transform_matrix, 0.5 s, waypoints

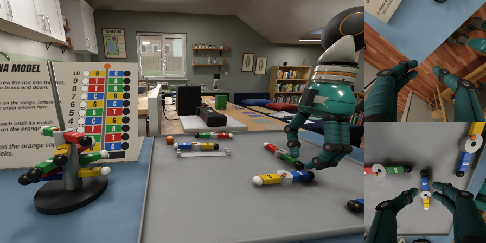R 363 -389 63, 4 14 -99, -97 25 0, 28, tips 0 -23 145, 12 23 147, -12 22 146. L 464 333 291, 0 1 -100, -91 -42 0, 30, tips 0 24 145, 12 -23 147, -12 -23 147. Base. Head -24 15. Camera 191 -38 217, 88 -39 -26, -40 -91 0
right matrix: -0.251 -0.967 0.037 0.363 -0.958 0.254 0.136 -0.389 -0.141 -0.001 -0.990 0.063; gripper: 0.028; thumb: 0.000 -0.023 0.145; index: 0.012 0.023 0.147; middle: -0.012 0.022 0.146
left matrix: 0.420 -0.908 -0.004 0.464 -0.908 -0.420 0.005 0.333 -0.006 0.001 -1.000 0.291; gripper: 0.030; thumb: 0.000 0.024 0.145; index: 0.012 -0.023 0.147; middle: -0.012 -0.023 0.147
base: 0.000 0.000 0.000
head: -0.416 0.262

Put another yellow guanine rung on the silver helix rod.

right matrix: -0.252 -0.967 0.034 0.364 -0.959 0.254 0.128 -0.389 -0.133 0.000 -0.991 0.024; gripper: 0.025; thumb: 0.000 -0.022 0.146; index: 0.012 0.021 0.147; middle: -0.012 0.021 0.147
left matrix: 0.420 -0.908 -0.004 0.464 -0.908 -0.420 0.005 0.333 -0.006 0.002 -1.000 0.291
